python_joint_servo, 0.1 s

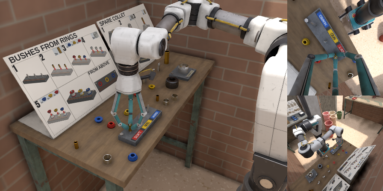R joints 102 11 -91 117 95 -87 -19, 429 127 46, 0 0 -100, -57 82 0, 6, tips 0 -8 199, 9 6 199, -9 6 199. Torso joints 284. Base. Camera 15 610 573, 50 -68 -54, -80 -60 0
arm.servo_j([1.773, 0.183, -1.595, 2.038, 1.665, -1.518, -0.328])
arm.gripper.move(0.006)
arm.move_thumb(0.000, -0.008, 0.199)
arm.move_index(0.009, 0.006, 0.199)
arm.move_middle(-0.009, 0.006, 0.199)
torso.move(0.284)
base.move(0.000, 0.000, 0.000)

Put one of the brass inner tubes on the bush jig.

arm.servo_j([1.766, 0.186, -1.602, 2.042, 1.655, -1.513, -0.326])
arm.gripper.move(0.004)
arm.move_thumb(0.000, 0.003, 0.195)
arm.move_index(-0.010, -0.004, 0.191)
arm.move_middle(0.010, -0.003, 0.191)
